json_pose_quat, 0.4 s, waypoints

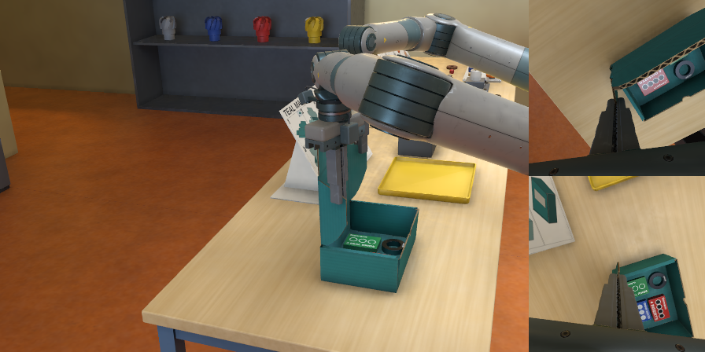R 587 -125 992, -4 0 -100, -89 46 4, 2. L 567 171 993, -4 1 -100, -41 -91 1, 2. Base. Camera 282 1271 1511, 35 -86 -38, -93 -35 -5
{"right": {"position": [0.587, -0.125, 0.992], "rotation": [0.017, 0.520, -0.854, -0.010], "gripper": 0.002}, "left": {"position": [0.567, 0.171, 0.993], "rotation": [0.001, 0.977, -0.210, -0.020], "gripper": 0.002}, "base": [0.000, 0.000, 0.000]}

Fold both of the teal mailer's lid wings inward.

{"right": {"position": [0.579, -0.121, 0.991], "rotation": [0.020, 0.455, -0.890, -0.011], "gripper": 0.003}, "left": {"position": [0.562, 0.155, 0.993], "rotation": [-0.001, 0.998, -0.050, -0.024], "gripper": 0.004}}
